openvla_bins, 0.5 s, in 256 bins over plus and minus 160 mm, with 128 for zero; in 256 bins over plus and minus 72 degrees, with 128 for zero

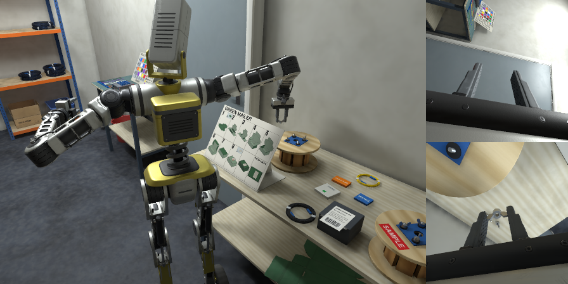R 369 -120 1624, 2 89 46, -100 5 -4, 33. L -673 -180 1465, 7 -45 89, -2 -89 -45, 50. Base. Camera 1620, -2 -89 -46

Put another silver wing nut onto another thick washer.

129 140 103 127 96 111 2 128 128 128 128 128 128 116 128 128 128
